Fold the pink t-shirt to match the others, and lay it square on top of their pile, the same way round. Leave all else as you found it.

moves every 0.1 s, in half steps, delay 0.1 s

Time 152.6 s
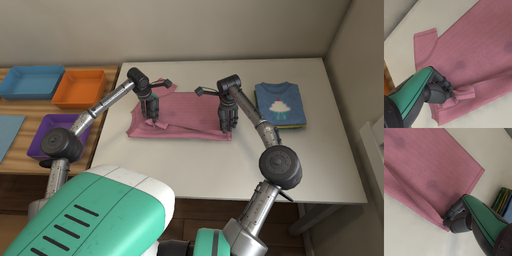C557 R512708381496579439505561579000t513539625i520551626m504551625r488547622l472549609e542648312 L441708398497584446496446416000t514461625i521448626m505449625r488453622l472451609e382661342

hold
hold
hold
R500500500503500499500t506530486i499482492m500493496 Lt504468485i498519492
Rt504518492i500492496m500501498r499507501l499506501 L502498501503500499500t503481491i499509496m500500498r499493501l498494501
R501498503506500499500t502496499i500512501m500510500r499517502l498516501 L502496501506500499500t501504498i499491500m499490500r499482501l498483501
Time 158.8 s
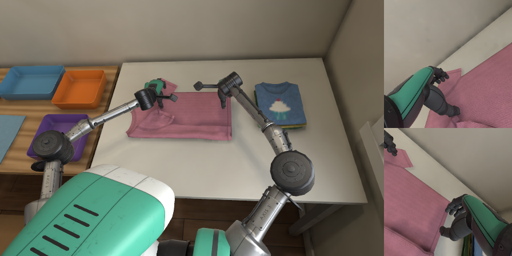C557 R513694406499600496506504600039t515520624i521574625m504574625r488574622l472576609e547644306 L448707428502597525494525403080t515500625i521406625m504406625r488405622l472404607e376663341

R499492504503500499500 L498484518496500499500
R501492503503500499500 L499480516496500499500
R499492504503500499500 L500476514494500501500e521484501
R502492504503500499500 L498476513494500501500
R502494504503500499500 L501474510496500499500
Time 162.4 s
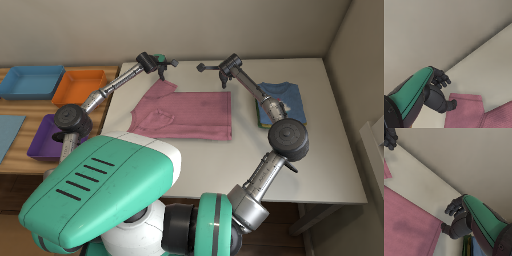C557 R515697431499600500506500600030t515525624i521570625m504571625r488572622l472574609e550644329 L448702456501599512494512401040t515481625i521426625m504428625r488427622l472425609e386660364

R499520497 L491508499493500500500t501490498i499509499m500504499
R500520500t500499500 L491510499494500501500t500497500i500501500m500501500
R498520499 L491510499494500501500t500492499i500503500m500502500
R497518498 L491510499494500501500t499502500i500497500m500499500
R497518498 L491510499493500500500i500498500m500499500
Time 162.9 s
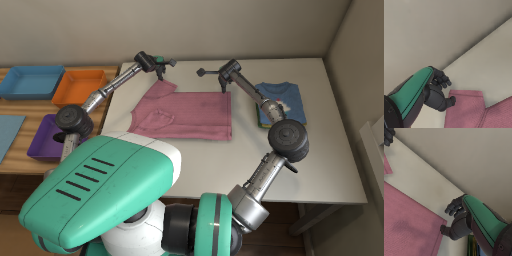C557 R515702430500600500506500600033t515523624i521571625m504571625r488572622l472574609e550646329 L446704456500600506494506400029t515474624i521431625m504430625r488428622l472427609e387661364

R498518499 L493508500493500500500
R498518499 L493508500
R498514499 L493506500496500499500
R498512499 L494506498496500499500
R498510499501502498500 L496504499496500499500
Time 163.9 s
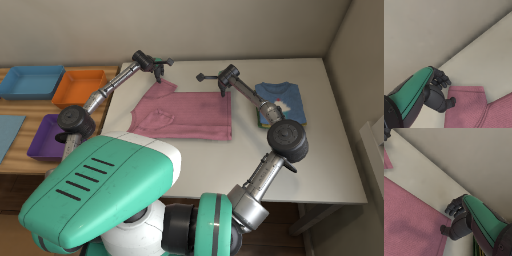C557 R514707430500600500506500600033t515523624i521571625m504571625r488572622l472574609e550647330 L443707456500600500494500400034t515478624i521429625m504429625r488428622l472427609e388662365

R501504498 L499504497
R502512497 L499512497
R505520496 L498520499
R505522496 L498524499
R504520498 L499520497
R501514498 L499512497
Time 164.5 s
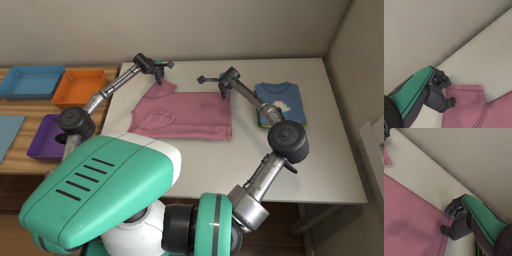C557 R515711430500600500506500600033t515523624i521571625m504571625r488572622l472574609e551649329 L443711455500600500494500400034t515478624i521429625m504429625r488428622l472427609e387665365

R500508500 L498506499
R498506499 L498506499
R499508497 L500508500
L500508500
L500506500
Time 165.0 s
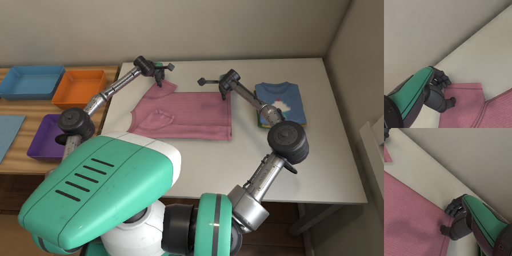C557 R515712430500600500506500600033t514523624i521571625m504571625r488572622l472574609e551649330 L443713455501600500494500400034t515478624i521429625m504429625r488428622l472427609e387665365

R500508500t501499501i501500500 L500508500r500502500l500501500
Lt501495500i500502500m500501500r500505500l500505500
Lt501494500i500503500
Rt501498500i500501500 Lr500503500
L500508500499500502500m500502500r500503500l500503500
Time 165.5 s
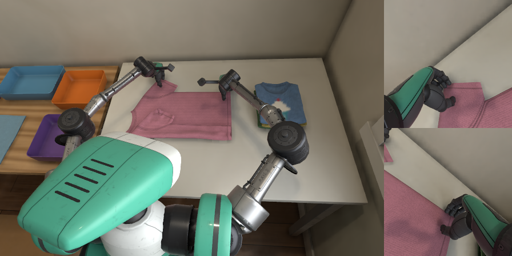C557 R515712430500600500506500600032t515524624i521571625m504571625r488572622l472574609e551649330 L443713455501600501494501400030t515474624i521430625m504430625r488432622l472431609e386666365

Lt500499500i500502500
Rt501501500i500498500m500497500r500497500l501497500 Lt500497499i500503500m500502500r500503500l500502500
R501508498t501503500i500496500m500495500r500495500l501495500 L500508500t501488497i500507499m500504499l501502500
R501508496i500495500m500495500r500495500l500495500 L499508497t502478493i500512497m500507498
R500508493t500503500i500495500m500495500r500495500l500495500 L499508494t502476491i500514496m500508498r500501500l500502500
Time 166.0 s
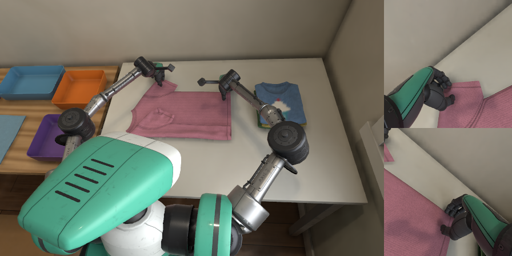C557 R515712429500600500506500600028t515525624i521568625m504568625r488568622l473570609e551649329 L443713455500600501494501400015t516465622i521436624m504434624r488437622l473435609e386666365

R500508493t500503500i500495500m500495500r500495500l500495500 L498506492i499510497m500507499r500503500l500503500
R501508491t501503500i500495500m500495500r500495500l500495500 L498506492t501488495i499509497m500505499r500504500l500503500
R501508491t501502501i500495500m500495500r500495500l500495500 L498506492i499510497m500504499l500503500
R501508491t500502501i500495500m500495500r500495500l500495500 L500506493t502488495i500511497m500503500r500503500l500503500
R500508493t500502501i500495500m500495500r500495500l500495500 L500508493t502487495i500512497m501503500r500503500l500503500
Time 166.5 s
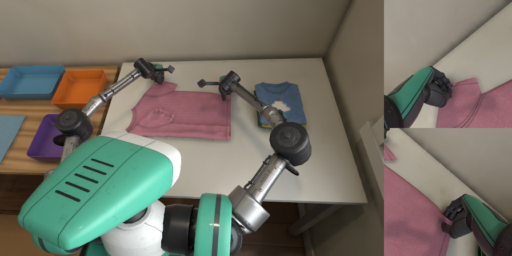C557 R515712428500600500506500600014t515531624i521560625m504560625r488560622l472562609e552648328 L443714453500600501494501400000t516454619i520441624m504443622r488441622l472439609e384665364

R500508493t500503501i500495500m500495500r500495500l500495500 L498508492t502486494i500513496m501503500l500503500
R500508493t500503500i500495500m500495500r500495500l500495500 L498510492i499514495m500503499r500503500
Rt500503500i500495500m500495500r500495500l500495500 L499510494t502485493i499515495m500504499l500502500
Rt500504501i500494500m500495500r500495500l500495500 Lr500502500l500502500
R501510498i500494499m500495500r500495500l501495500 Lt502484493m500504499
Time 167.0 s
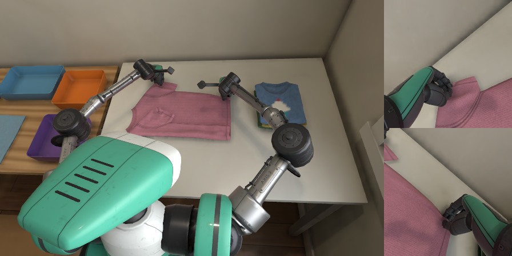C557 R515712426500600500506500600002t515536624i521554626m504553626r487552622l472554609e553648327 L443713452500600501494501400000t516454620i521441625m504445623r488445622l472443609e382665364

R501510498t500506500i500493498m500494499r500495500l501496500 Li499516494r500502499l500502500
R501510498t501508498i499494498m500496498 Lt502483492
Rt502520492i498488495m500493496 L500510500i499517494m500504498
Rt503530487i497482493m501491495 Lr500501500l500501500
Rt504534484i498480491m501490494
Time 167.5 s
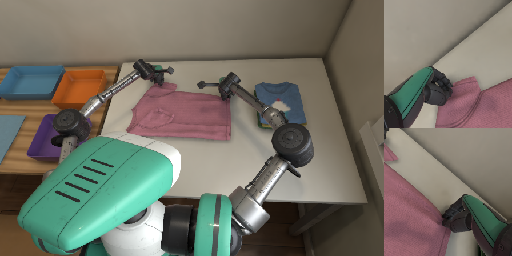C557 R515712426500600500506500600000t515538625i522552626m503551626r487547622l473549609e553648327 L443713452501600501494501400000t516454621i521441625m504446623r488447621l472445609e382665364

Lt502482491i499517494m501504499
Rm501489495 Lr500501500
Li499518494l500501500
Lt502481491i499518493m500504498r500501500
hold
Lt502480490m500504498r500501500
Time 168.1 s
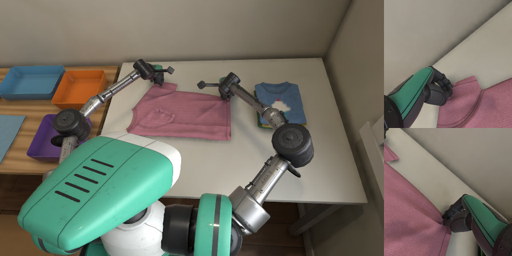C557 R515712426500600500506500600000t513540625i521551626m504552626r487547622l473549609e553648327 L443713452501600501494501400000t516454621i521441626m504447623r488449621l472447609e382665364

R502506501 L499508497l500501500
R502498497503500499500 L499498494499500502500
R500490493506500499500 L498488492502500501500
R499482490510500499500 L498476489
R500476488511500498500 L498464484504498501500
R502478487513500499500 L499460480506498502500
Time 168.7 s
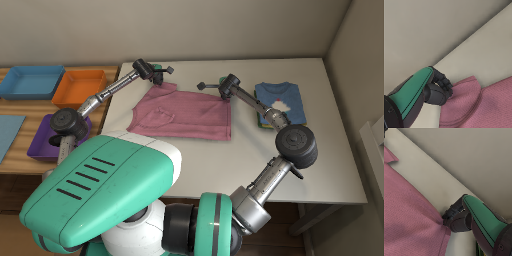C557 R515709425501600506506494600000t513540625i521551626m504552627r487547622l473549609e555646324 L443709450500600503494503400000t516454621i521441626m504447623r488449621l472448609e380664364

R500484486513500499500 L498462477507500500500
R499486487514500500500 L499462473510500499500
R499486487516500498500 L499460468513500499500
R500488486516500498500 L499460466514500500500e464478486
R498490484516500498500 L496464462514500500500
